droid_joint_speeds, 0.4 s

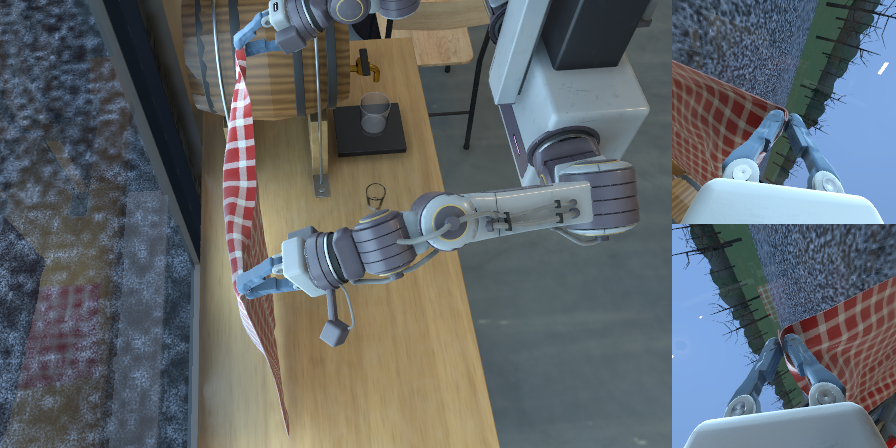R joints 152 -14 47 62 50 -17 -97, 544 6 662, 90 0 -44, -44 0 -90, 2. L joints 166 36 6 76 14 -24 -130, 546 421 662, 90 0 -44, 44 0 90, 2. Torso joints 710. Base. Camera 477 789 1391, -5 -52 -85, -100 9 0

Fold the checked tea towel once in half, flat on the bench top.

[0.00, 0.00, 0.00, 0.01, 0.00, 0.00, 0.00, 1.00, -0.06, -0.53, -0.92, 0.00, -1.12, 0.00, 0.82, 1.00, 0.001, 0.000, 0.000, 0.000]
